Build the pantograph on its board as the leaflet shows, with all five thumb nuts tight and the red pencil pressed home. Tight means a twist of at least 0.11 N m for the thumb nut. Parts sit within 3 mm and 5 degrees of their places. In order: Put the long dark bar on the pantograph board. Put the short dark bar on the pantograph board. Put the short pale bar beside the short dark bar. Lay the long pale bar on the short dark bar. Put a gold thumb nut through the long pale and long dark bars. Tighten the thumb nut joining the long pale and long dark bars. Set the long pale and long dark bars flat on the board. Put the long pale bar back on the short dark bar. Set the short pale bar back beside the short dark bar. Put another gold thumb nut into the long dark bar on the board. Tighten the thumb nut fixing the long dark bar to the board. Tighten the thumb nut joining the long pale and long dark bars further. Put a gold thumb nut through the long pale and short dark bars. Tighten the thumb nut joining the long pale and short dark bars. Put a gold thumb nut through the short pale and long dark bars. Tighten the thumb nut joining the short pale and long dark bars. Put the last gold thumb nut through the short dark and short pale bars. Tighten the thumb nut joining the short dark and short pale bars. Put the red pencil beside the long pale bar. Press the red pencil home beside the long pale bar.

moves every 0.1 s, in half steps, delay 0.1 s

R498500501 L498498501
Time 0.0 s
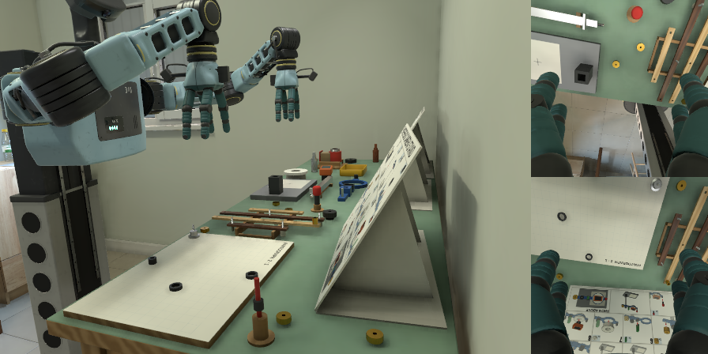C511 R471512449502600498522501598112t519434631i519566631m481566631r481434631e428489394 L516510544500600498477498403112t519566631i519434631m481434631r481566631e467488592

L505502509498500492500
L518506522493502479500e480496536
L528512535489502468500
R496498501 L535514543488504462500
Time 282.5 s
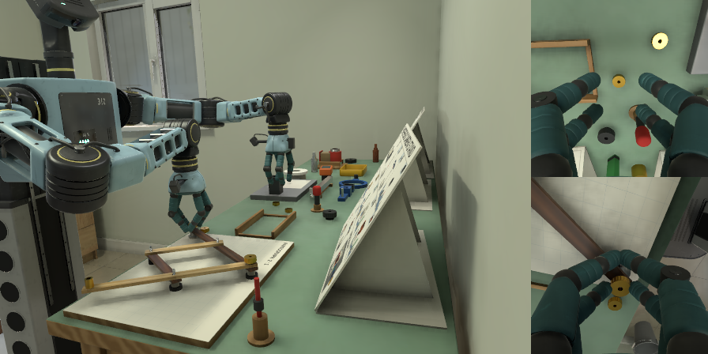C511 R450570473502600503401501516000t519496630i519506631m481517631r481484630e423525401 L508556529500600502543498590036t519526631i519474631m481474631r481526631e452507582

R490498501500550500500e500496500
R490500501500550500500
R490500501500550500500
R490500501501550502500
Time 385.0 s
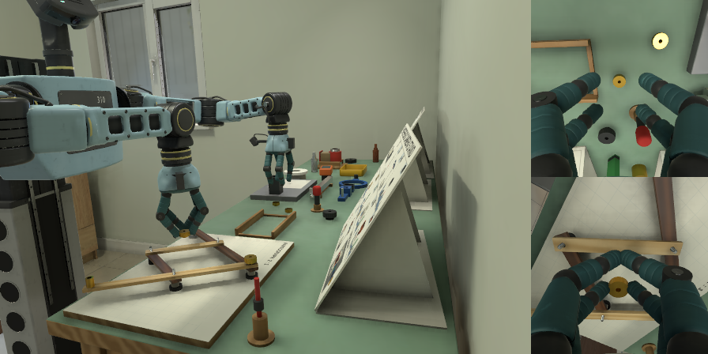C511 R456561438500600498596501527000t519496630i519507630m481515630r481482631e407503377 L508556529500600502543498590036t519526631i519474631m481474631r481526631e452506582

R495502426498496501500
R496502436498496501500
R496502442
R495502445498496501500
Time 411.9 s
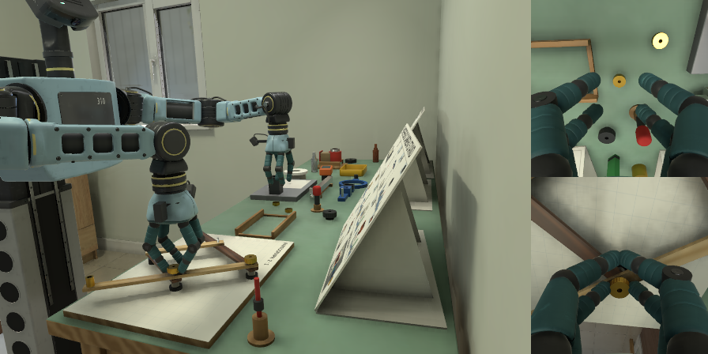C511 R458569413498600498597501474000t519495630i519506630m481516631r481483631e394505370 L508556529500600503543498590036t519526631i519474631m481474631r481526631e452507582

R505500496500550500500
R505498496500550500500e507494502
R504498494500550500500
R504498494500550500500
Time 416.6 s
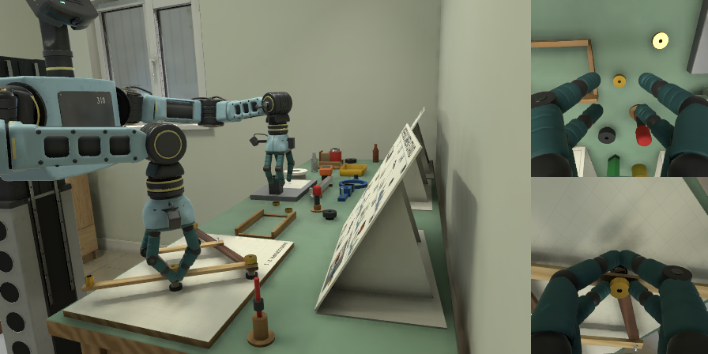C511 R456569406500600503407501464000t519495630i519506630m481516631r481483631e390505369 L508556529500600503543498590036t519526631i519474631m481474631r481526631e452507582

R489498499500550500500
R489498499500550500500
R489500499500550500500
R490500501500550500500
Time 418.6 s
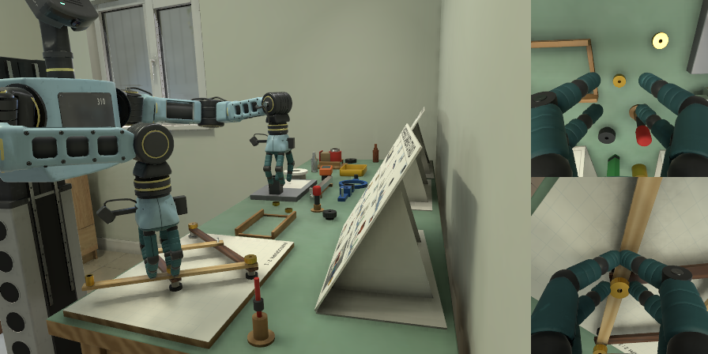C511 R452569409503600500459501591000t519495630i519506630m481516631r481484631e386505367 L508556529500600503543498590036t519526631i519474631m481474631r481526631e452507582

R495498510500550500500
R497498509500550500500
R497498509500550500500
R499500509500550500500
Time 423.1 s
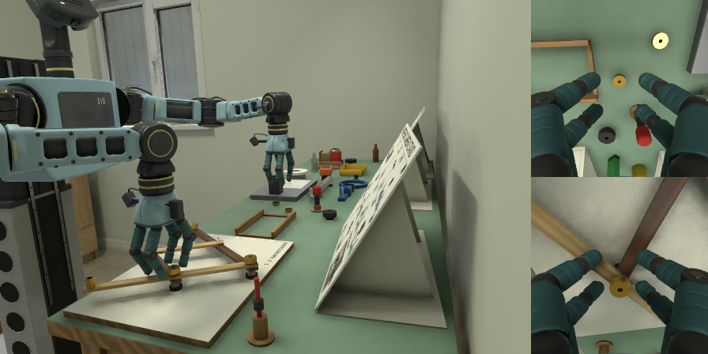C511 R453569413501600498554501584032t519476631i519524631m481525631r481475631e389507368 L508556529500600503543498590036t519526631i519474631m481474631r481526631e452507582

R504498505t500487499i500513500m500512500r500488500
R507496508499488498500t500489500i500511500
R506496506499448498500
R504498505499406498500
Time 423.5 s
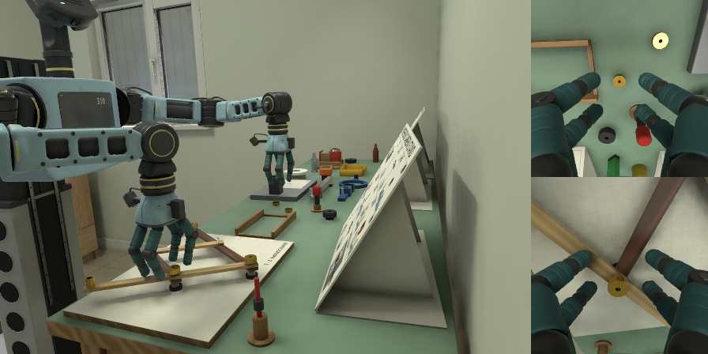C511 R453569413501600498554501584050t519466631i519533631m481533631r481467631e390507369 L508556529500600503543498590036t519526631i519474631m481474631r481526631e452507582

R501498502500378500500
R498498501500368500500
R498498501499366498500e502492499
R498498501499366498500
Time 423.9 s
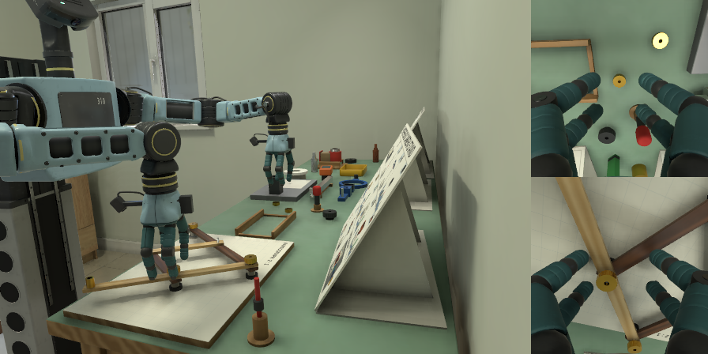C511 R454569414502600499495501600058t519463631i519537631m481537631r481463631e390507369 L508556529500600503543498590036t519526631i519474631m481474631r481526631e452507582

R498498501499366498500
R498498501499366498500
R498500501499366498500
R498500501499366498500
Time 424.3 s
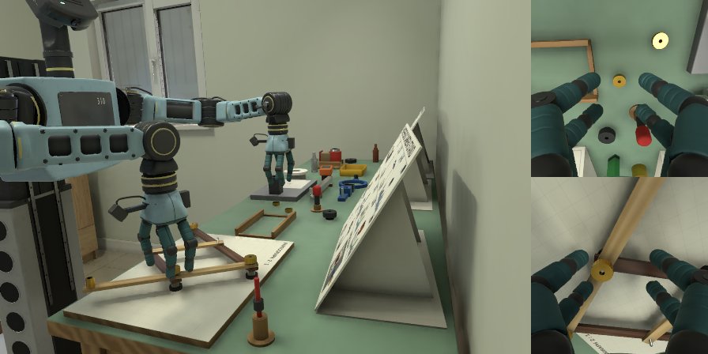C511 R453569414503600501433501574058t519463631i519537631m481537631r481463631e390506369 L508556529500600503543498590036t519526631i519474631m481474631r481526631e452507582

R498500501499366498500
R498498501499366498500e504492501
R498498501499366498500
R498498501499366498500
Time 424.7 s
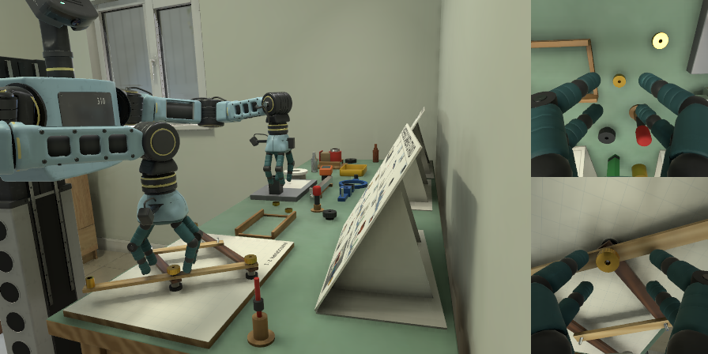C511 R452569414502600503400502505058t519463631i519537631m481537631r481463631e390506369 L508556529500600503543498590036t519526631i519474631m481474631r481526631e452507582

R498500501497366499500
R498500501499366498500
R498500501499366498500
R498498501499366498500
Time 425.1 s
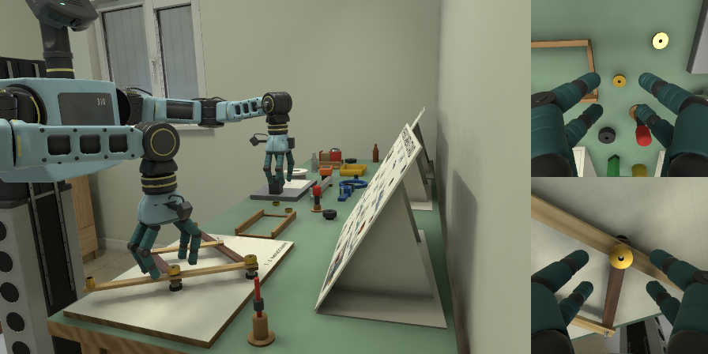C511 R452569413500600504433503426058t519463631i519537631m481537631r481463631e390505369 L508556529500600503543498590036t519526631i519474631m481474631r481526631e452507582

R498498501499366498500e503494501
R498498501499366498500
R498500501500366500500
R498500501500366500500
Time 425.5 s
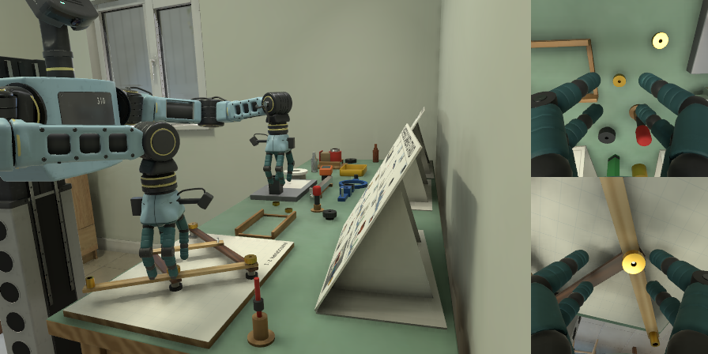C511 R452569413498600503495503400058t519463631i519537631m481537631r481463631e390504369 L508556529500600503543498590036t519526631i519474631m481474631r481526631e452507582

R498500501499366498500
R500498500499366498500
R499498498499366498500
R497498499499366498500e504492501
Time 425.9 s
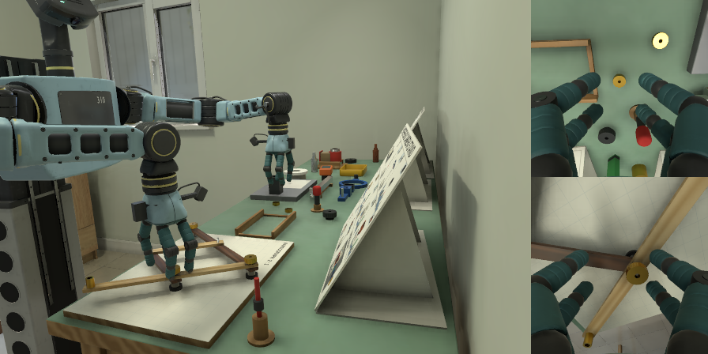C511 R453569412497600500574502433058t519463631i519537631m481537631r481463631e390504369 L508556529500600503543498590036t519526631i519474631m481474631r481526631e452506582

R498498501500366500500
R498498501500376500500t500505500i500495500m500495500r500505500
R501498504498410501500
R504500505497446499500t500512500i500489500m500488500r500512500
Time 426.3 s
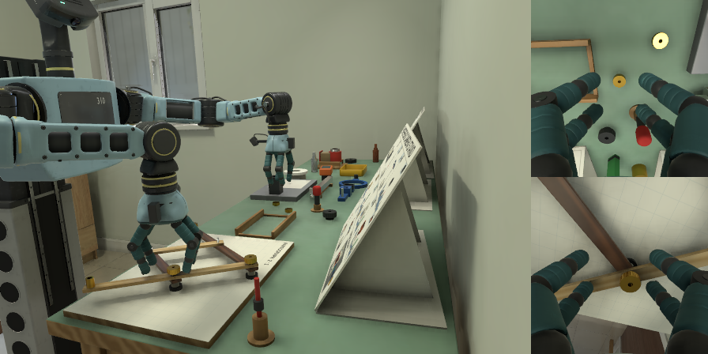C511 R454569412498600498600502504056t519464631i519536631m481536631r481464631e391503369 L508556529500600503543498590036t519526631i519474631m481474631r481526631e452507582

R506502506499472498500t500503500i500495500m500495500r500505500
R506502504499484498500t500502500i500499500m500499500r500501500
Rt500503500i500497500m500497500r500503500
R501500502500496500500t500509498i500489498m500489498r500511498
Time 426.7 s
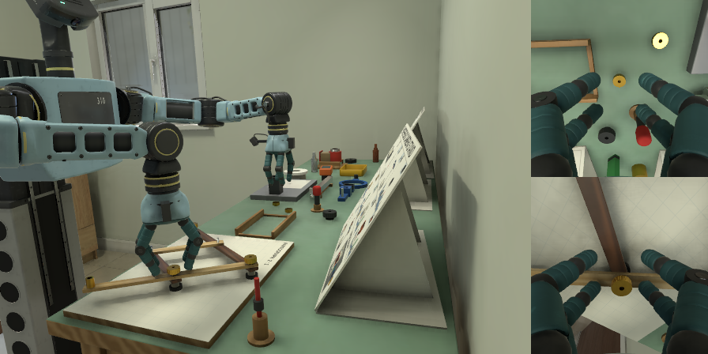C511 R455569413500600497596501529042t519471631i519529631m481529631r481471631e392503369 L508556529500600503543498590036t519526631i519474631m481474631r481526631e452507582

Rt500501500i500498500m500498500r500502500
Rt500506499i500492499m500492499r500508499
Rt500499501i500502501m500502501r500498501
Rt500501501i500500501m500500501r500501501
Rt500500501i500501501m500501501r500499501
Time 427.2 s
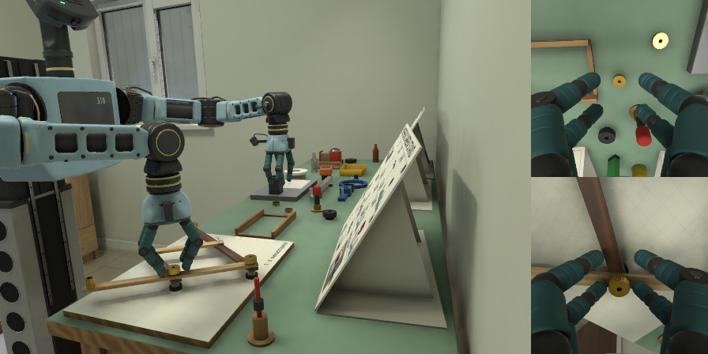C511 R455569414500600497595501531028t519478631i519522630m481522630r481478630e392503369 L508556529500600503543498590036t519526631i519474631m481474631r481526631e452507582

R498500501t500503500i500498500m500498500r500502500
R498502501t500507499i500495500m500495500r500505500
Ri500495500m500495500r500505500
Rt500506500i500495500m500495500r500505500
Rt500505500i500495500m500495500r500505500
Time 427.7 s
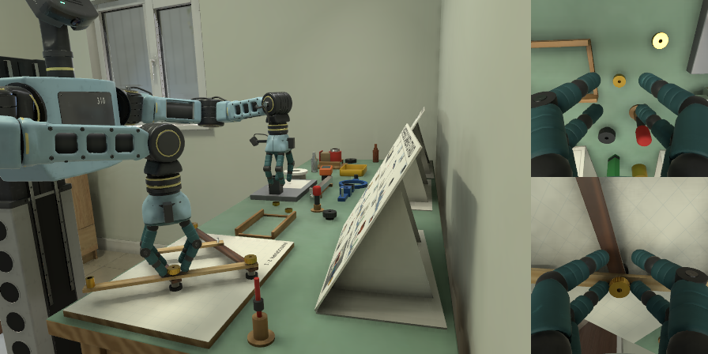C511 R455570414500600498595501531019t519483631i519519631m481519631r481481631e392504369 L508556529500600503543498590036t519526631i519474631m481474631r481526631e452507582

Rt500505500i500495500m500499500r500501500
Rt500505500i500495500
Rt500505500i500495500r500500499
Rt500505500i500495500
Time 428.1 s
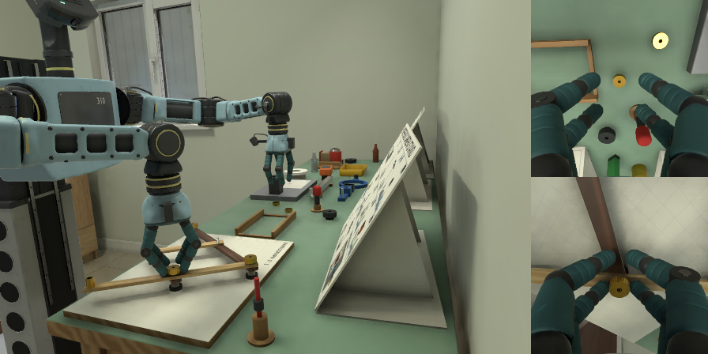C511 R455569414500600497595501531007t519490631i519513631m481518632r481481632e392504369 L508556529500600503543498590036t519526631i519474631m481474631r481526631e452507582

Rt500505500i500495500
Rt500504500i500495500
Ri500495500
Rt500502499i500496498m500494499r500505499
Rt500506496i500490494m500488495r500511496
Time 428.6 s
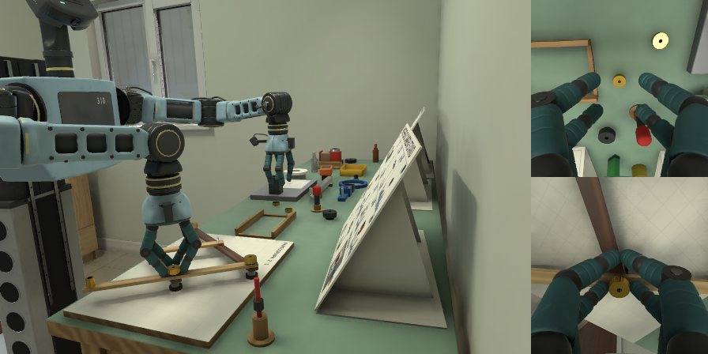C511 R455570414500600497595501531000t519494632i519508632m481518631r481481631e392504369 L508556529500600503543498590036t519526631i519474631m481474631r481526631e452507582

Rt500511494i500484491m500481492r500518493
Rt500512493i500482490m500480491r500520492
Rt500511494m500481492r500519492
hold
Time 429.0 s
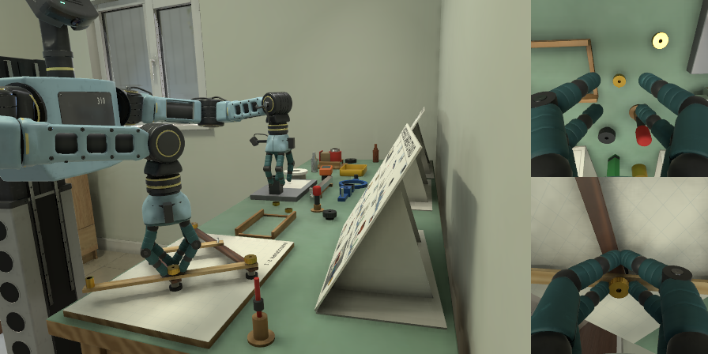C511 R455570414500600498595501531000t519496630i519507630m481516631r481483631e392504369 L508556529500600503543498590036t519526631i519474631m481474631r481526631e452507582

hold
R501498502499516498500
R503498503499532498500
R505498503500546500500
R504498501500550500500
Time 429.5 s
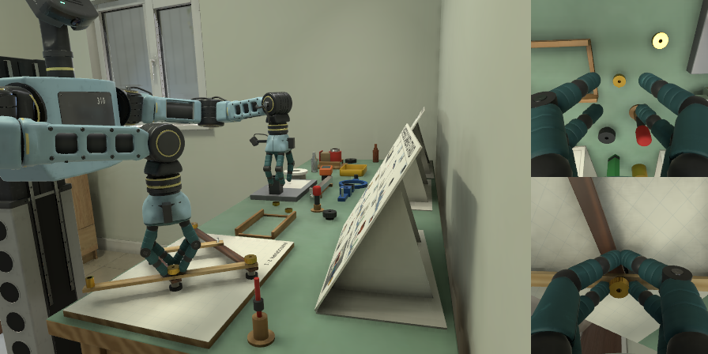C511 R455570414500600497597501524000t519496630i519507630m481516631r481483631e393504369 L508556529500600503543498590036t519526631i519474631m481474631r481526631e452507582

R506498500500550500500
R506498500500550500500
R506498500500550500500
R504498501500550500500
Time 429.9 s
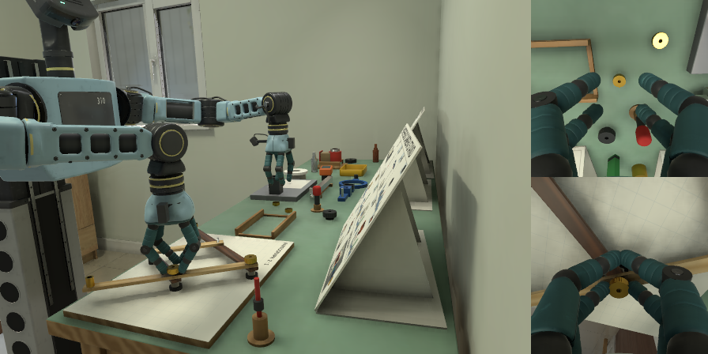C511 R456570414499600498600501499000t519496630i519507630m481516631r481483631e394504370 L508556529500600503543498590036t519526631i519474631m481474631r481526631e452507582

R504498499500550500500
R504498499500550500500
R503498497500550500500
R503498497498550501500e507496502
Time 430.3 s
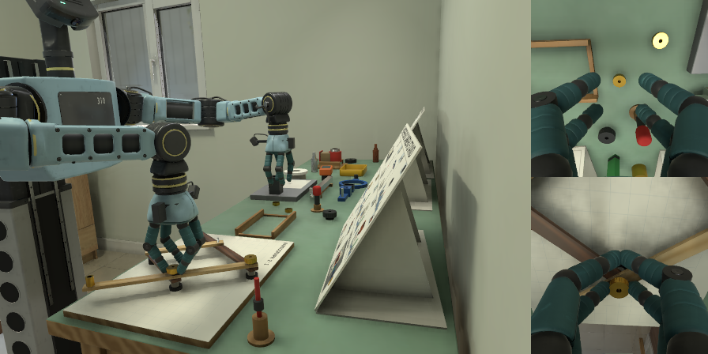C511 R458569413498600498594501466000t519496630i519507630m481516631r481483630e394505370 L508556529500600503543498590036t519526631i519474631m481474631r481526631e452507582

R503498497498550501500
R505498496500550500500
R505498496499550498500
R504498494499550498500
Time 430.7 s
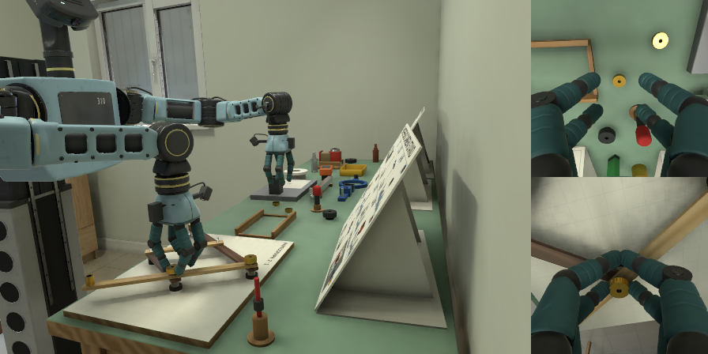C511 R458569412497600499580501440000t519496630i519507630m481516631r481483630e395504370 L508556529500600503543498590036t519526631i519474631m481474631r481526631e452507582

R503498495500550500500
R503500495500550500500
R503500495500550500500
R502500493500550500500
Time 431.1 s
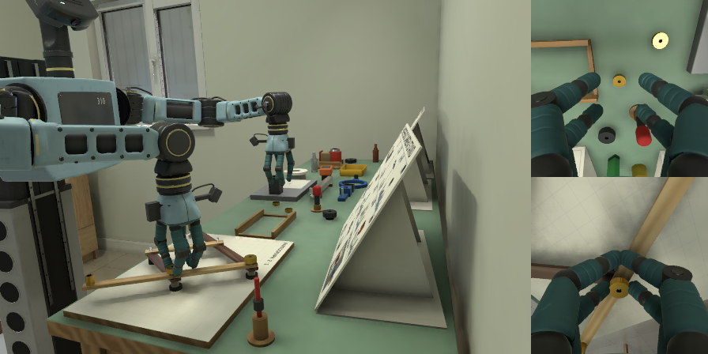C511 R459569411497600500559501420000t519496630i519507630m481516631r481483630e395505371 L508556529500600503543498590036t519526631i519474631m481474631r481526631e452507582

R502498493500550500500
R502498493500550500500
R502498493500550500500
R500498494500550500500
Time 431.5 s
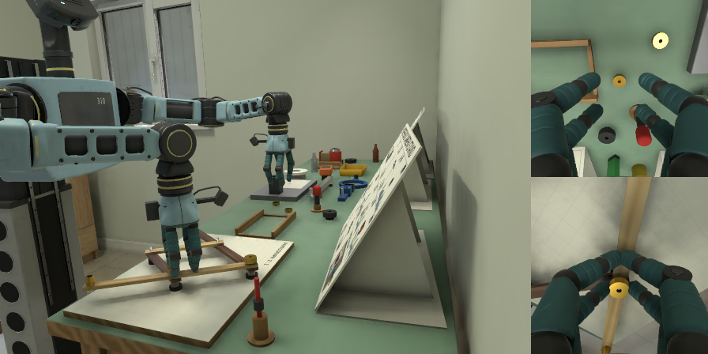C511 R459570410497600500533501406000t519496630i519507630m481516631r481483630e395505371 L508556529500600503543498590036t519526631i519474631m481474631r481526631e452507582

R499498492499550498500
R499498492497550499500
R498498492498550501500
R498498492500550500500e500494500
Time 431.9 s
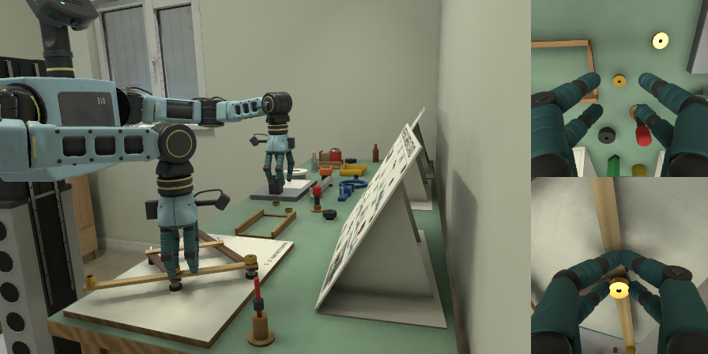C511 R459570409498600501505501400000t519496630i519507630m481516631r481483630e395505370 L508556529500600503543498590036t519526631i519474631m481474631r481526631e452507582

R496500493500550500500
R496500493500550500500
R494498494500550500500
R496498493500550500500
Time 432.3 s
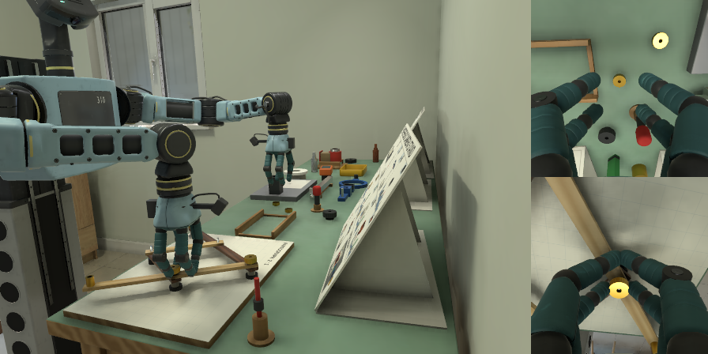C511 R459570408498600502475501403000t519496630i519507630m481516631r481483630e394505370 L508556529500600503543498590036t519526631i519474631m481474631r481526631e452506582

R494498494500550500500
R494498494500550500500
R494498494500550500500
R494500494500550500500
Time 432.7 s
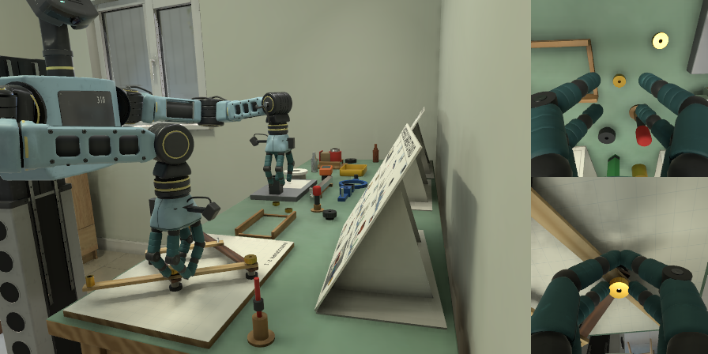C511 R458570407498600502448501414000t519496630i519507630m481516631r481483630e393505370 L508556529500600503543498590036t519526631i519474631m481474631r481526631e452506582

R492500494500550500500
R492498496500548500500
R493498498500534500500
R496498499
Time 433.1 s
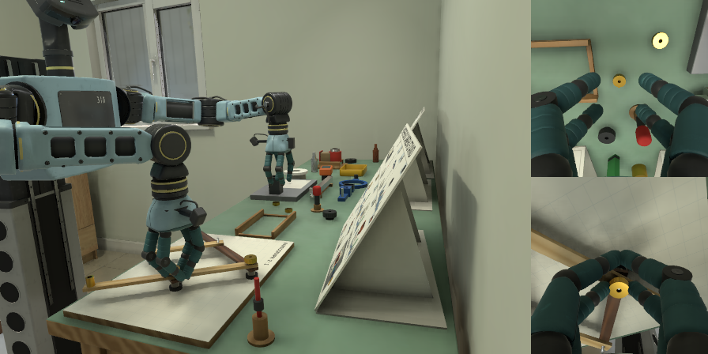C511 R457570406499600503426501433000t519496630i519507630m481516631r481483630e392505369 L508556529500600503543498590036t519526631i519474631m481474631r481526631e452506582

hold
hold
hold
R496498499500516500500
R495498497500532500500
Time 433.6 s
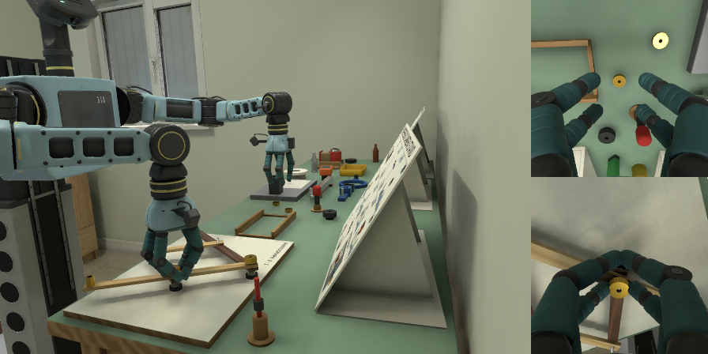C511 R457570406499600503421501439000t519496630i519507630m481516631r481483630e391505369 L508556529500600503543498590036t519526631i519474631m481474631r481526631e452506582

R492498496500546500500
R492498496500550500500
R491498499500550500500
R491498499500550500500
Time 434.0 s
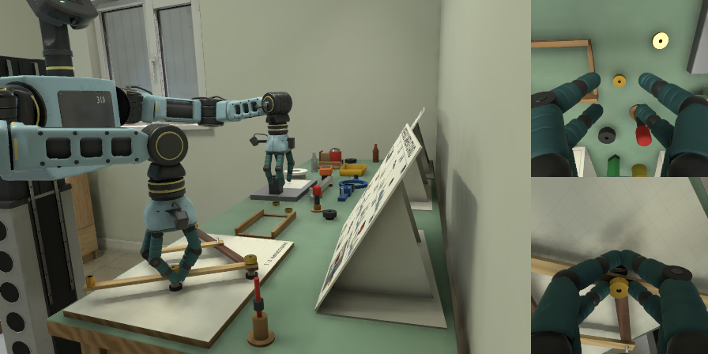C511 R456570406500600503409501458000t519496630i519507630m481516631r481483630e391505369 L508556529500600503543498590036t519526631i519474631m481474631r481526631e452506582

R492498501500550500500
R489498499500550500500
R490498501500550500500
R490498501500550500500
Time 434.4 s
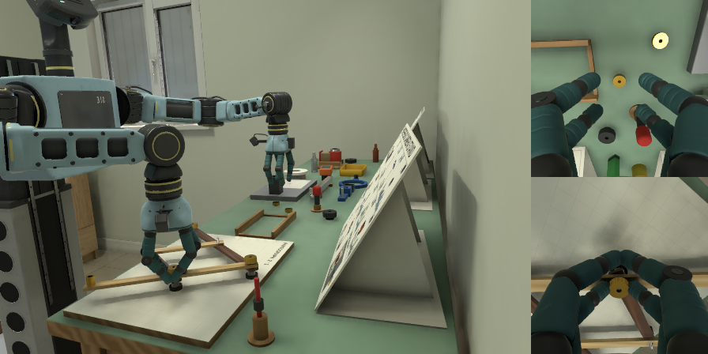C511 R455570406501600503401501486000t519496630i519507630m481516631r481483630e389506368 L508556529500600503543498590036t519526631i519474631m481474631r481526631e452506582

R490498501500550500500e497494499
R490498501500550500500
R490498501500550500500
R492498502500550500500
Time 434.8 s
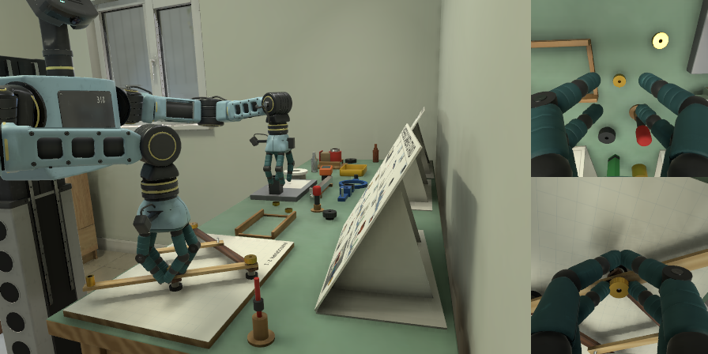C511 R454570406502600503401501515000t519496630i519507630m481516631r481483630e388505368 L508556529500600503543498590036t519526631i519474631m481474631r481526631e452506582

R490498503500550500500
R490498503500550500500
R490498503500550500500
R493498504500550500500
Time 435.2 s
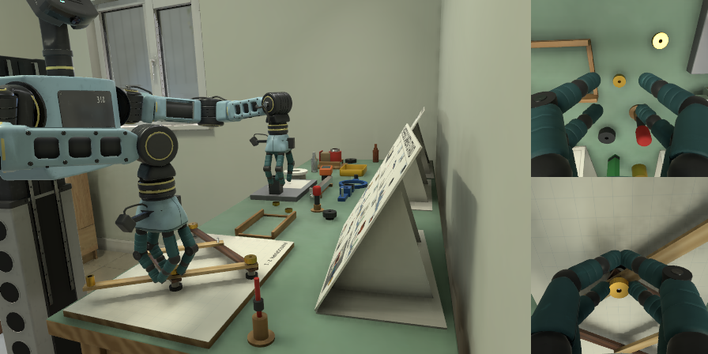C511 R453569407502600502410501543000t519496630i519507630m481516631r481483630e387505368 L508556529500600503543498590036t519526631i519474631m481474631r481526631e452506582

R493498504500550500500
R494498506500550500500
R492498507500550500500
R494498506500550500500
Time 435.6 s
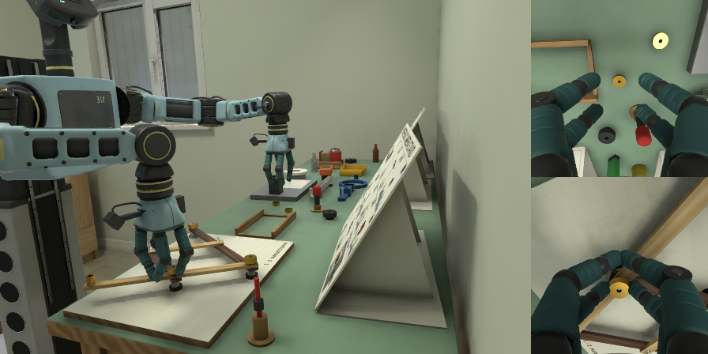C511 R452569407503600501426501568000t519496630i519507630m481516631r481483630e387505368 L508556529500600503543498590036t519526631i519474631m481474631r481526631e452506582

R494498506500550500500
R496498506500550500500i500483491
R496498506500550500500
R496498508500550500500
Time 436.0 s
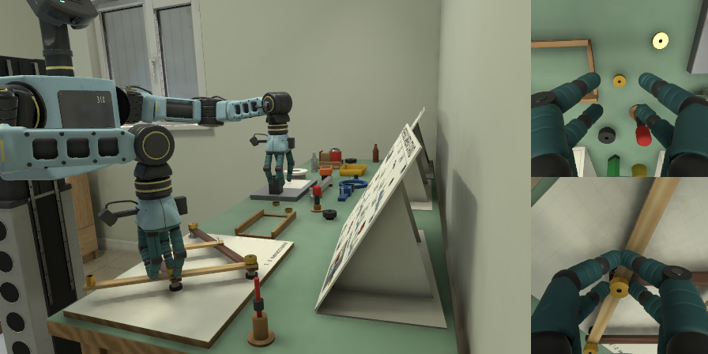C511 R452569408503600500446501584000t519496630i519507630m481516631r481483630e386506368 L508556529500600503543498590036t519526631i519474631m481474631r481526631e452506582

R496500508500550500500
R496500508502550499500e504496501
R496498508502550499500
R496498508500550500500
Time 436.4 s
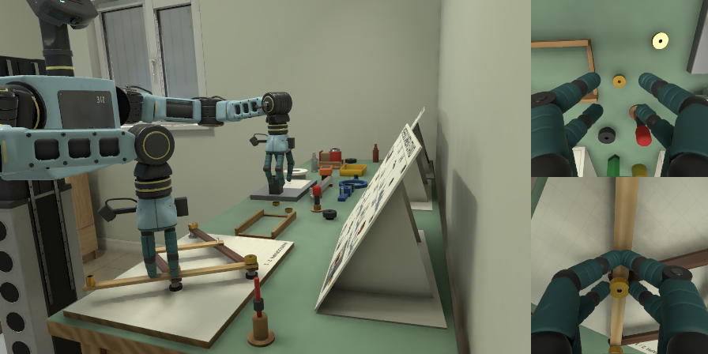C511 R452570410503600499476501597000t519496630i519507630m481516631r481483630e387506368 L508556529500600503543498590036t519526631i519474631m481474631r481526631e452506582

R499498509500550500500
R499498509500550500500
R501498508500550500500
R501498508500550500500
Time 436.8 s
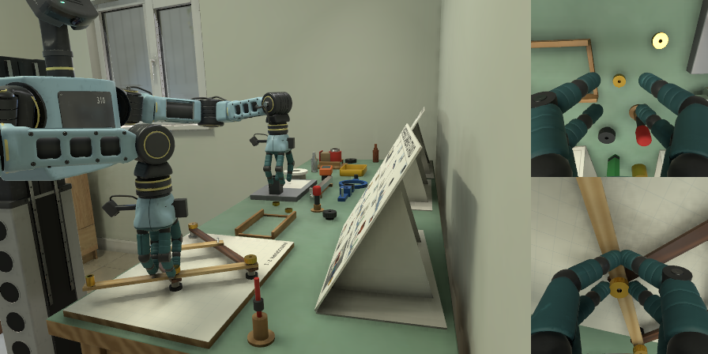C511 R452569411502600499505501600000t519496630i519507630m481516631r481483630e387506368 L508556529500600503543498590036t519526631i519474631m481474631r481526631e452507582

R501498508500550500500
R501498508500550500500
R501498508499550498500
R502498508499548498500
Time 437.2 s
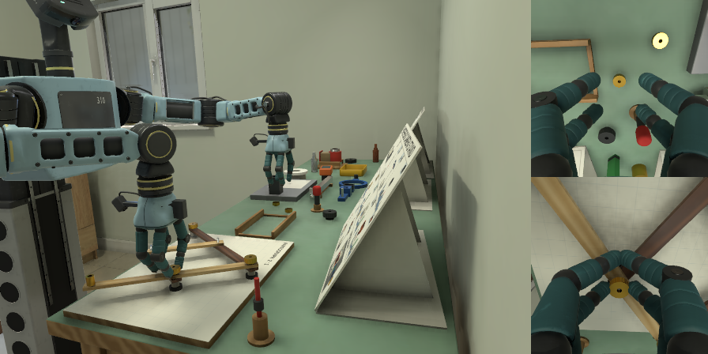C511 R452569412502600498531501595000t519496630i519507630m481516631r481483630e388506368 L508556529500600503543498590036t519526631i519474631m481474631r481526631e452507582

R500498506500534500500
R499498503500518500500
hold
R498500501
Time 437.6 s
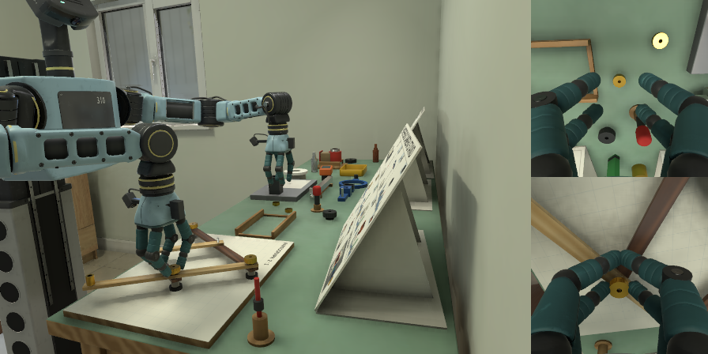C511 R453569413501600498554501584000t519496630i519507630m481516631r481483630e389507368 L508556529500600503543498590036t519526631i519474631m481474631r481526631e452507582

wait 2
Rt500508496i500486493m500483493r500516494
Rt500496499i500499497m500493497r500507497
Rt500484501i500513500m500505500r500496500
Rt500480501i500518501m500509500r500492500
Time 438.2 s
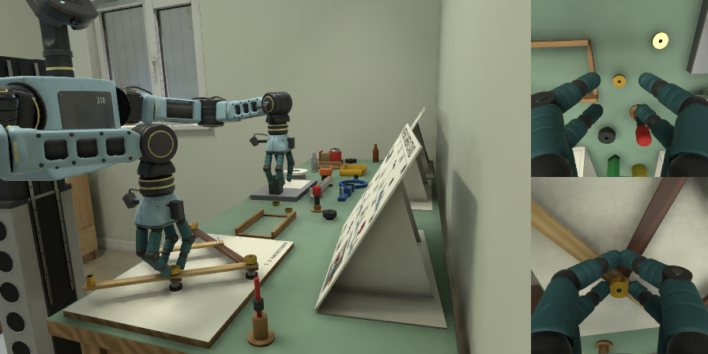C511 R453570413502600498554501584000t519495630i519507630m481516631r481483630e389507368 L508556529500600503543498590036t519526631i519474631m481474631r481526631e452507582

Rm500509500r500492501
hold
Rt500498500m500502500r500498500
hold
